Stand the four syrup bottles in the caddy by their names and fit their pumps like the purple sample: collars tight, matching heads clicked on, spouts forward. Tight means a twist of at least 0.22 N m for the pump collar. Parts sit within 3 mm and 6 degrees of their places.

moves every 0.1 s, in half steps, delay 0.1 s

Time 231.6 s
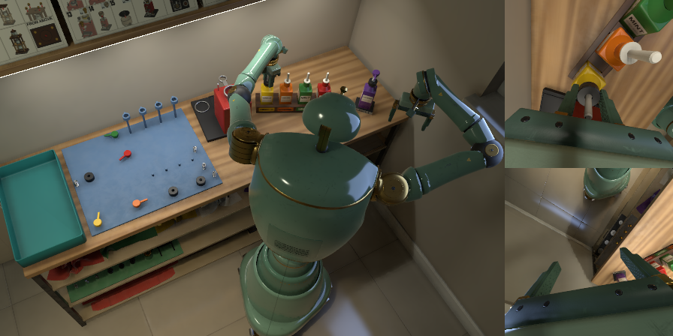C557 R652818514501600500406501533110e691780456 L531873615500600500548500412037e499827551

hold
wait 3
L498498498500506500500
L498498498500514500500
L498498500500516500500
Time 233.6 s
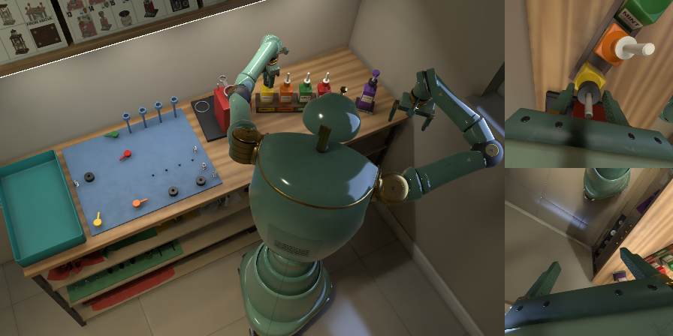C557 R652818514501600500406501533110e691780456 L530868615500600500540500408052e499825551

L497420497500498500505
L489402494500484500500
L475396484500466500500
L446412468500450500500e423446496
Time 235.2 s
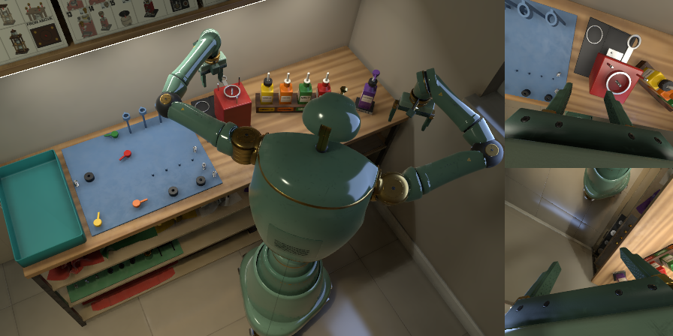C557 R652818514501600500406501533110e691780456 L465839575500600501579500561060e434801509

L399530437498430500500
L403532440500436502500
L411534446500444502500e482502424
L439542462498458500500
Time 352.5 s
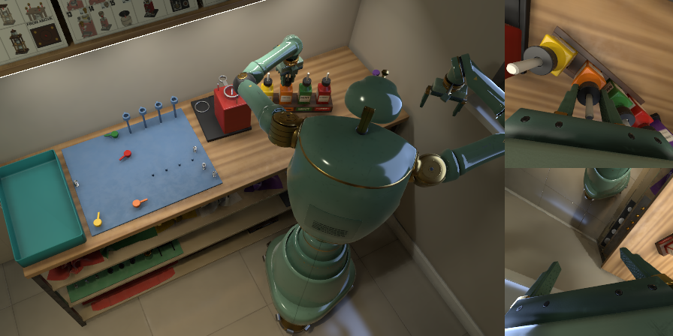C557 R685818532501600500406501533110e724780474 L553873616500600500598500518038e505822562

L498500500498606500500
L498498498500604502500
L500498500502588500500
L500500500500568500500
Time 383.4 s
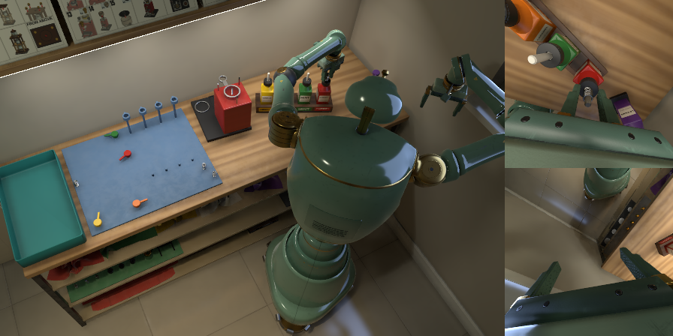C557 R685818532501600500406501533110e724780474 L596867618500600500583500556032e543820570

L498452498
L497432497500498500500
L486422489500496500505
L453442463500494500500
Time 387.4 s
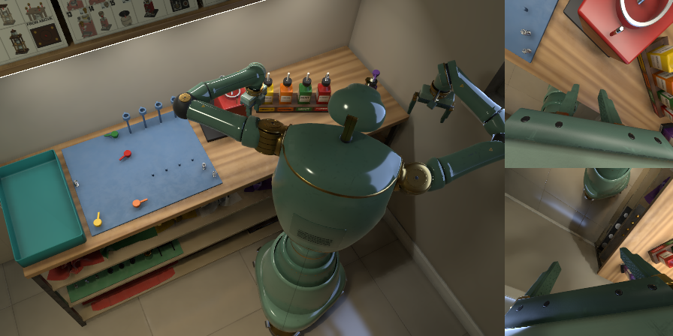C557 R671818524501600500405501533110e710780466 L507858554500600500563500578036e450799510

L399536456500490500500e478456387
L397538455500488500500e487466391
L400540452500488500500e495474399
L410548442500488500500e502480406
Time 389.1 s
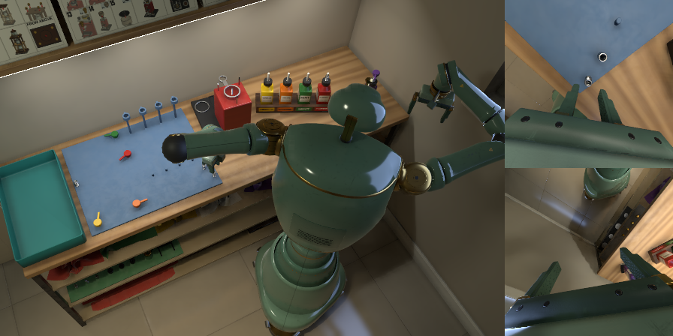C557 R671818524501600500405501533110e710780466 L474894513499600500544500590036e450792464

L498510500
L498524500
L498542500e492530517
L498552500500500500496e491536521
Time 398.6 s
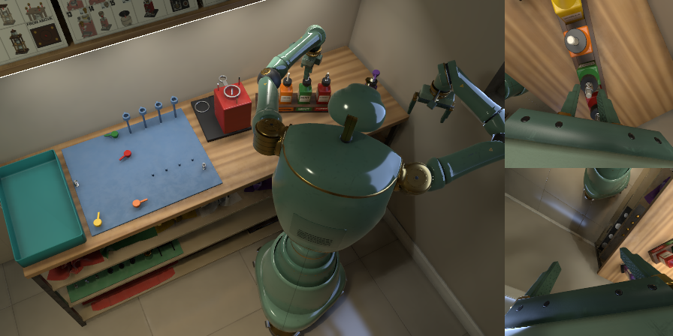C557 R671818524501600500406501533110e710780466 L573857617500600500544500590032e525812563

L413462450500496500504
L392474440498496500500
L391476437496496499500
L393476438498496502500
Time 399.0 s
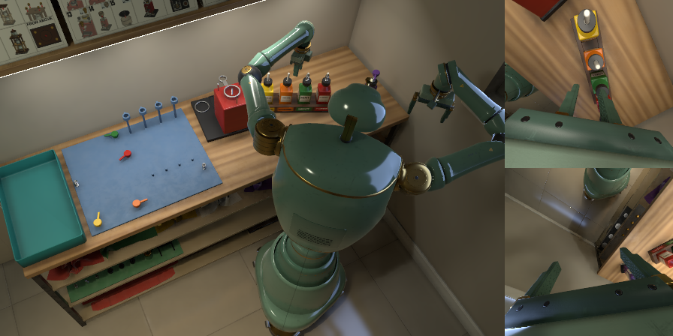C557 R671818524501600500405501533110e710780466 L551847604500600501541499591036e498810559

L395476438498494502500
L393476438496494501500
L391476437496494501500
L393476438498494500500
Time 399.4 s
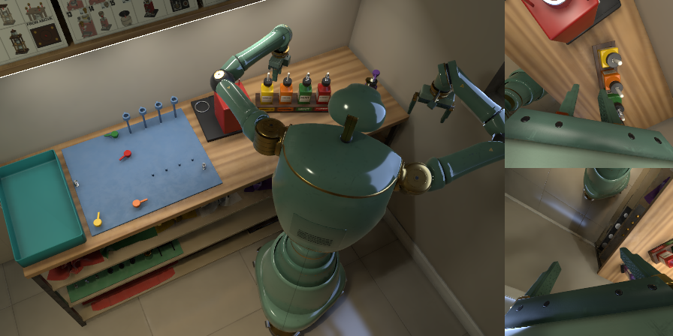C557 R671818524501600500406501533110e710780466 L528842591500600501538499593036e475806546

L393474438498494500500
L393476436498494502500
L395478438498494502500
L394484434498494502500
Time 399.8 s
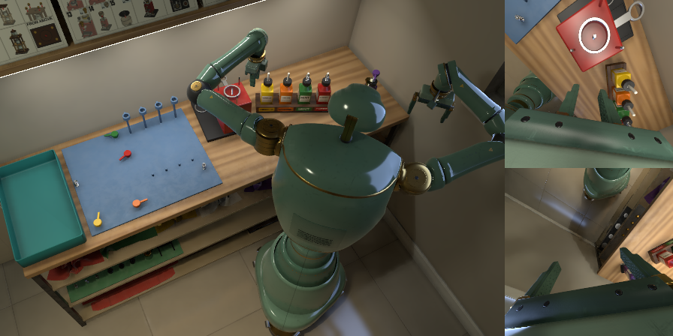C557 R671818524501600500406501533110e710780466 L508837579500600501534499594036e458802526

L396494430498494502500
L402510425498494500500
L407526420498494500500
L419542419498496502500
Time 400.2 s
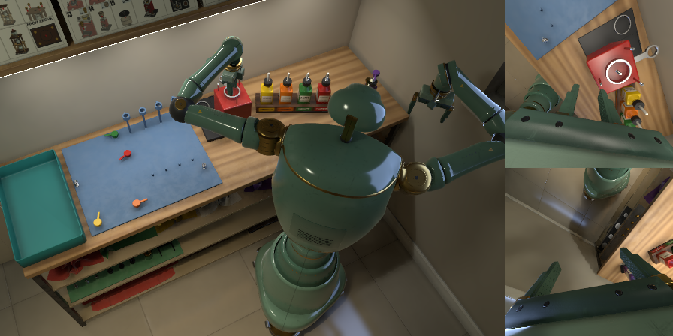C557 R671818524501600500406501533110e710780466 L483838561500600501529499596036e447799500

L432558420498496502500e488506385
L445574423500494500500e497520391
L457584425500494500500e505528401
L465590425498494500500e512534408
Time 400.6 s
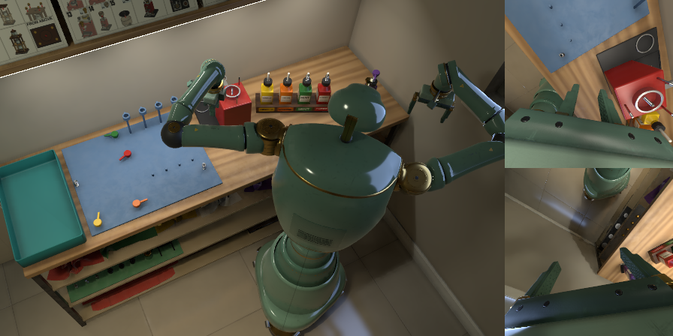C557 R671818524501600500406501533110e710780466 L472852546500600500526500597036e447802475

L471592428500494500500e518538416
L472592430500496502500e523546421
L474594433500496502500e528548428
L481598447500496500500e524538446
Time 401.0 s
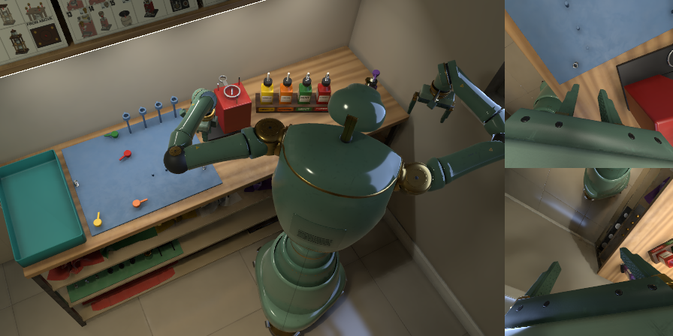C557 R671818524501600500406501533110e710780466 L465873530500600500522501598036e452812458

L488596463500496500500e511510478
L492576480e500496502
L496554491e494490509
L498526498e494488511
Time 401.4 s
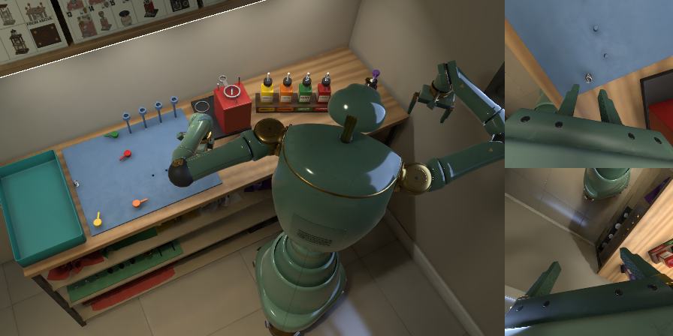C557 R671818524501600500406501533110e710780466 L463894522500600499520501598036e452813456

L498506500e494484509
Le495482505
hold
hold
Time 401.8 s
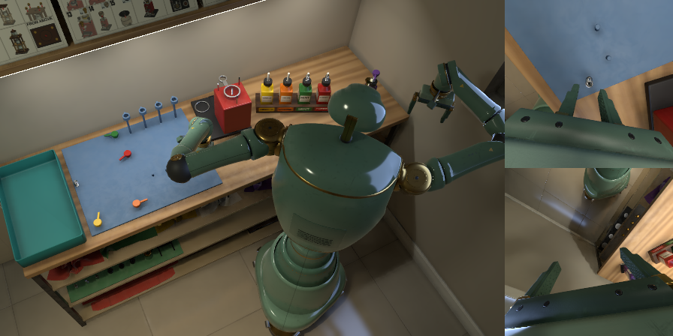C557 R671818524501600500405501533110e710780466 L462895522500600500520501598036e452810457

Le498492502
hold
hold
L500510500
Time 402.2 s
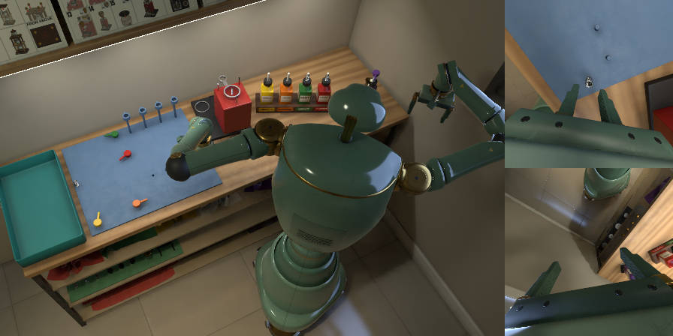C557 R671818524501600500406501533110e710780466 L463895522500600500520500598036e451809458

L500524500e494498517
L500540500e490494527
L500552500500500500496e493510525
L500546500e497520514
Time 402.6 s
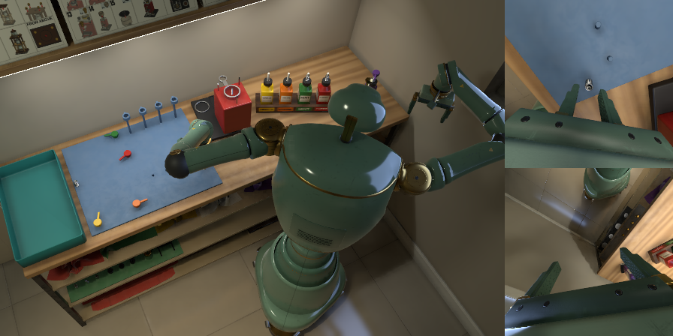C557 R671818524501600500406501533110e710780466 L463902522500600499520501598036e450810463

L500534500e498516508
L500518498e499508504
Le500502498
hold
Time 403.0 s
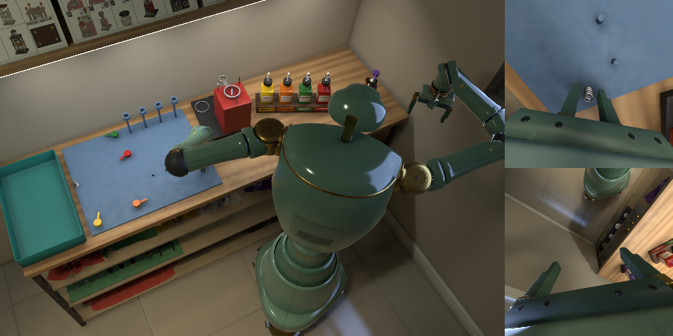C557 R671818524501600500406501533110e710780466 L463908522500600499520501598032e450813464

L500498500500500500490
L500500500
hold
L500500500500498500478
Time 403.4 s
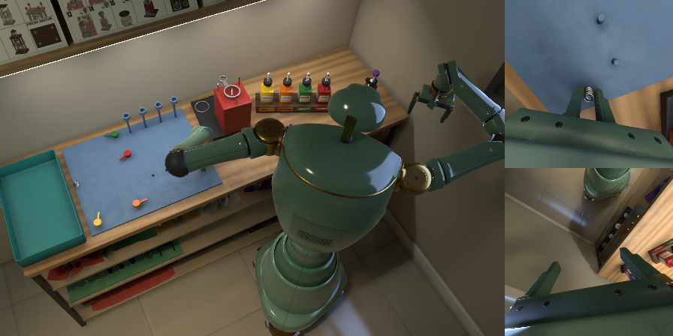C557 R671818524501600500406501533110e710780466 L463908522500600499520501598022e450813464

hold
L500500500
hold
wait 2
L500476500
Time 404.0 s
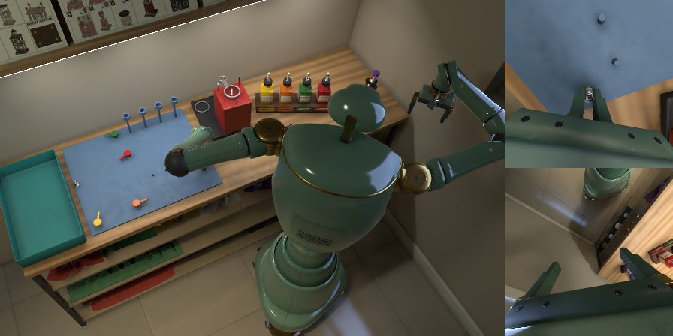C557 R671818524501600500406501533110e710780466 L463908522500600499519501598015e450813464

L502448502e501474486
L505424505e502466480
L508408512e501458486
L515402526e497458503
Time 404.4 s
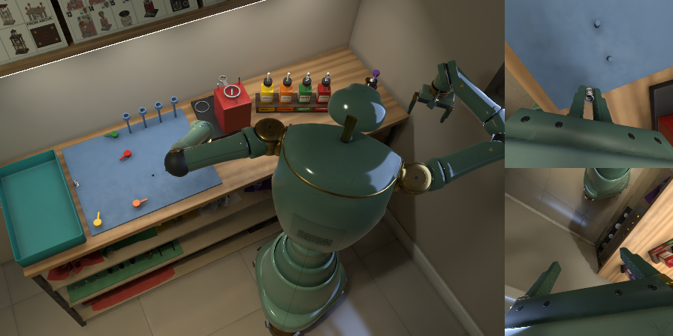C557 R671818524501600500406501533110e710780466 L463892524499600500519500598015e450806461

L521402537e493460521
L523404544e491464531
L524406548e491468541
L526406549e492470545
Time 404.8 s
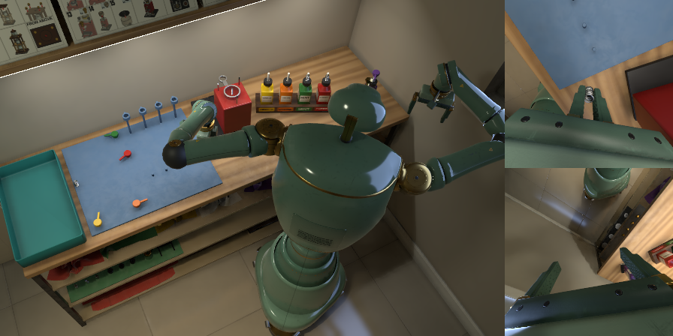C557 R671818524501600500406501533110e710780466 L467873532499600500519500598015e448797467

L530406552e493470552
L535410555e493476560
L541414558e494482572
L546424561e497488581
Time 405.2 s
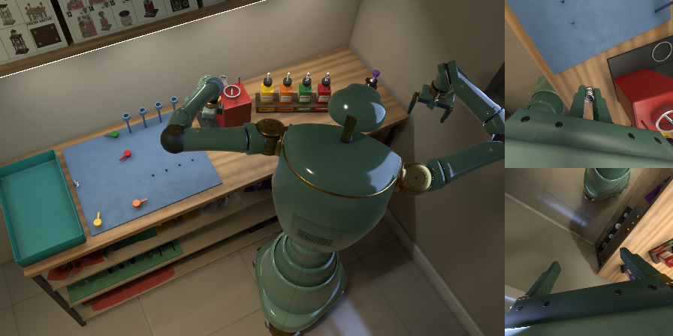C557 R671818524501600500405501533110e710780466 L475851546499600500519500598015e447792480

L555432565e500494592
L565444569e506510606
L572456573e514524616
L576470574e525544622
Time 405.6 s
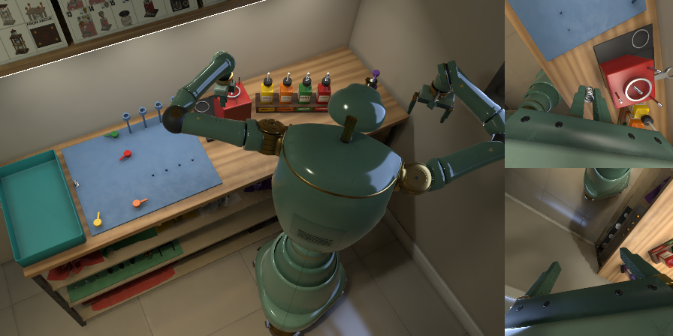C557 R671818524501600500406501533110e710780466 L489838561499600499519501598015e448793503

L580482573e538562627
L585492572
L587500570
L589502571e569526599
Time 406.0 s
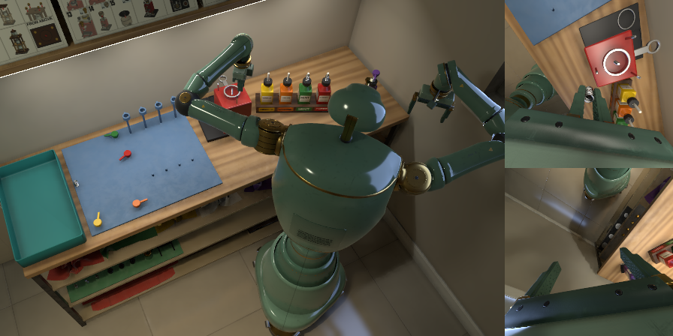C557 R671818524501600500405501533110e710780466 L507836577500600499519501598015e460807530

L587504570e570500585
L587504570e572492575
L587504570e575494568
L585504570e582498563
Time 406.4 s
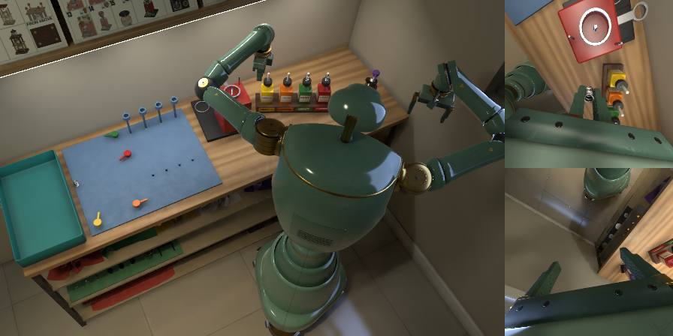C557 R671818524501600500406501533110e710780466 L524837591499600499519502598015e476806547

L585504570
L586506568
L586510568
L577530562
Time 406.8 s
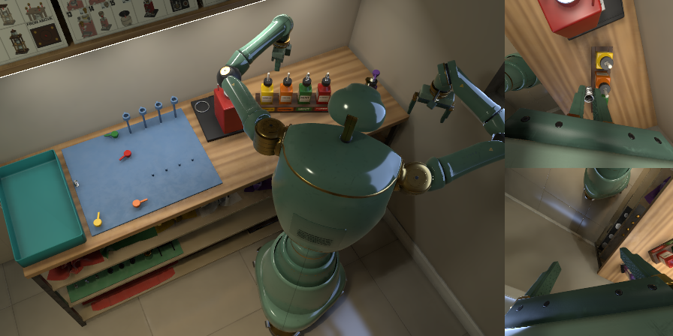C557 R671818524501600500406501533110e710780466 L545839608499600498519502598015e498806559

L563550550
L540558533
L515552514
L503532503
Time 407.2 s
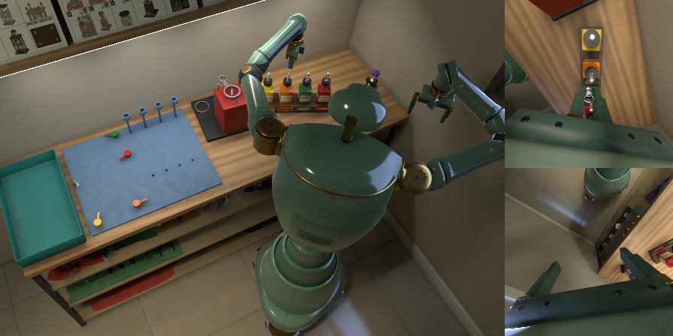C557 R672818524501600500405501533110e710780466 L554850616499600499519501598015e510813562

hold
hold
hold
hold
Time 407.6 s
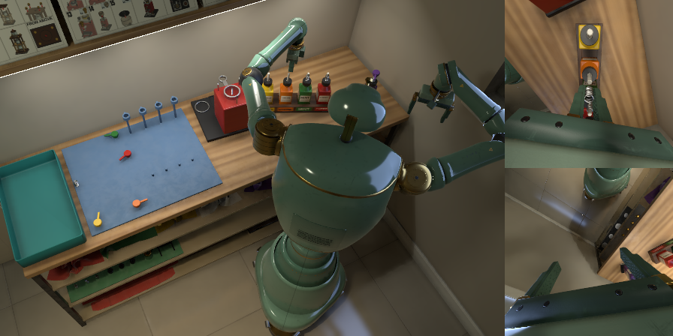C557 R671818524501600500406501533110e710780466 L554851616500600500519500598015e510814562

hold
hold
L494512501
L489526502500500498500
L490530500
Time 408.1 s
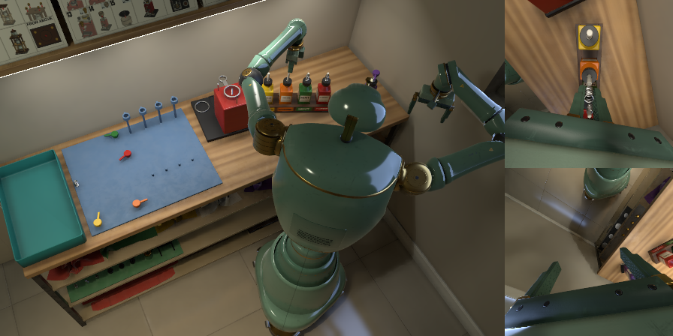C557 R672818524501600500406501533110e710780466 L553855616500600499519501598015e509816561

L496524499
L498512500
hold
hold
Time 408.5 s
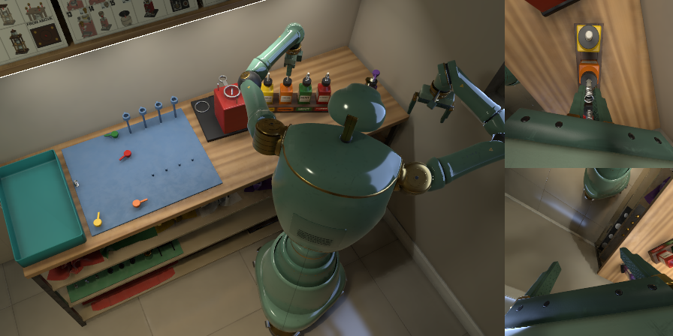C557 R671818524501600500406501533110e710780466 L553858616500600500519500598015e508818561

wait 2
L500512498
L500526498
L500532500
L500530500
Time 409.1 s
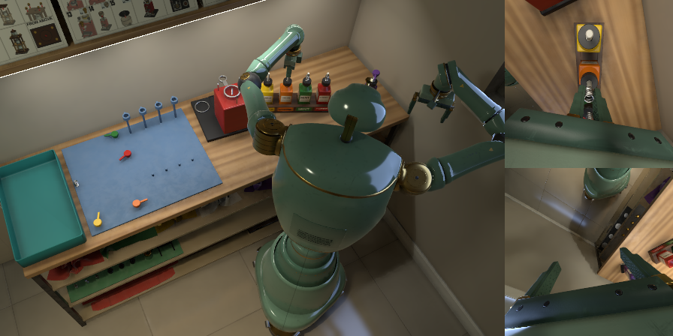C557 R671818524501600500406501533110e710780466 L553862616500600500519500598015e509820560

L500526498
L500520498
L500512500
L500504500
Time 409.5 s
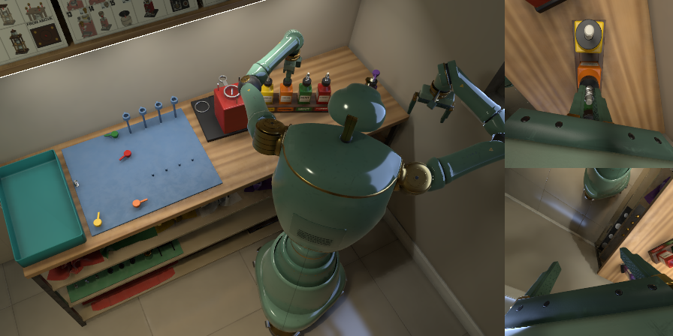C557 R671818524501600500406501533110e710780466 L553867616500600500519500598015e509823559

hold
hold
L500498498500500500517
hold
hold
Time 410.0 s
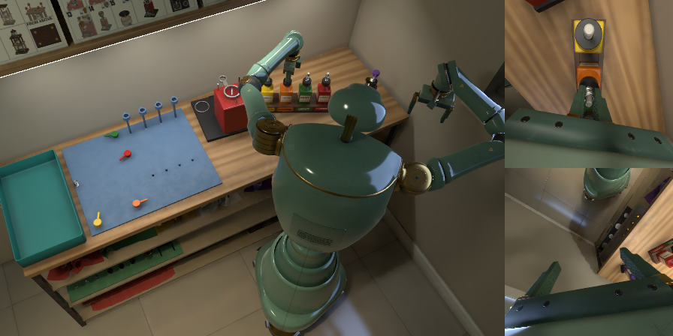C557 R671818524501600500406501533110e710780466 L553867616500600500519500598031e509823559

L498500500
hold
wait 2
L500476500
L500452500
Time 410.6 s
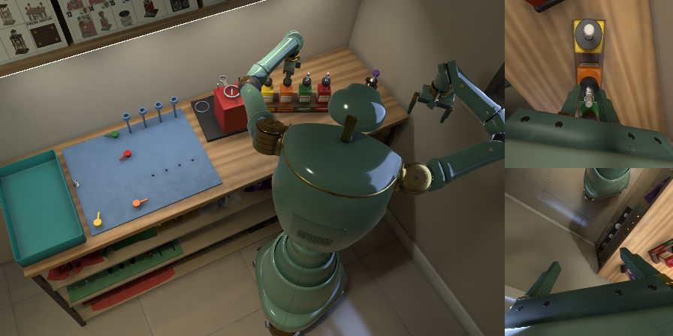C557 R671818524501600500406501533110e710780466 L553866616500600500519500598032e509822560

L498430498
L491414494500498500504
L463410480500492500500
L432420463500490500500
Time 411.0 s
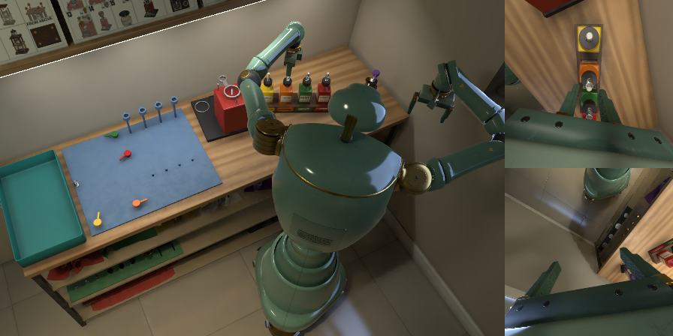C557 R672818524501600500406501533110e710780466 L551850615500600500518500598036e504812560

L406446451498488500500
L392472444498486500500
L386484438498484502500
L386486438498484502500
